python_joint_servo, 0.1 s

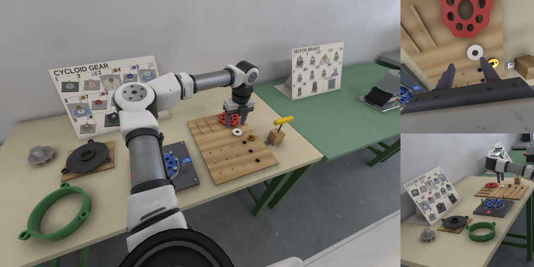R joints -7 104 94 89 76 87 -76, 678 -342 70, -1 1 -100, -9 -100 -1, 58. Torso joints 605. Base. Camera 246 -28 535, 66 -24 -72, -34 -94 0
arm.servo_j([-0.118, 1.811, 1.636, 1.554, 1.325, 1.522, -1.326])
arm.gripper.move(0.058)
torso.move(0.605)
base.move(0.000, 0.000, 0.000)

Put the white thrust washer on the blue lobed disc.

arm.servo_j([-0.064, 1.781, 1.676, 1.504, 1.354, 1.484, -1.413])
